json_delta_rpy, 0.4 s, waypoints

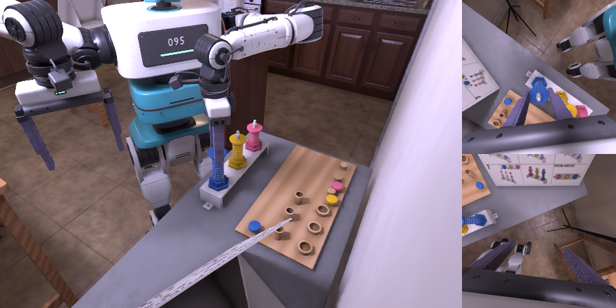R 392 -299 247, 0 0 -100, 0 -100 0, 128. L 417 -5 164, 1 0 -100, -96 27 -1, 48. Base. Camera 960 -245 626, -69 36 -62, 46 89 0

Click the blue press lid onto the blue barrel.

{"right": {"position": {"x": 0.7, "y": -0.2, "z": -0.2}, "rotation": {"roll": 0.0, "pitch": 0.1, "yaw": 0.0}}, "left": {"position": {"x": 0.0, "y": 0.0, "z": 0.9}, "rotation": {"roll": 0.0, "pitch": 0.0, "yaw": 0.5}, "grip": 0.47}, "base": {"forward": -0.1, "left": 0.0, "turn_left": 0.0}}
